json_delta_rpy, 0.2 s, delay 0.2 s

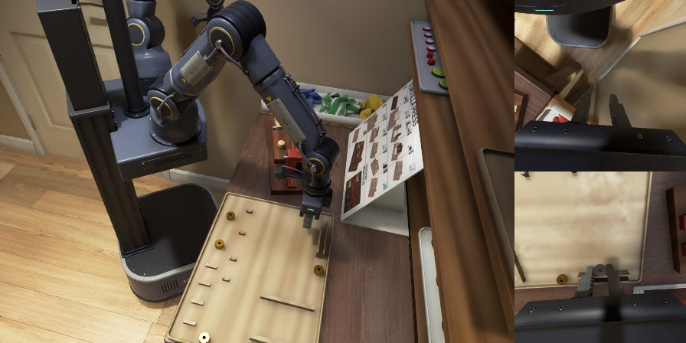R 294 -583 845, 0 0 -100, 59 81 0, 20. L 316 177 938, 0 0 -100, 0 100 0, 30. Base. Camera -89 -1067 1601, 31 65 -70, 92 -40 3

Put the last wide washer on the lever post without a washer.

{"right": {"position": {"x": 15.3, "y": 55.2, "z": -0.3}, "grip": 0.00}}
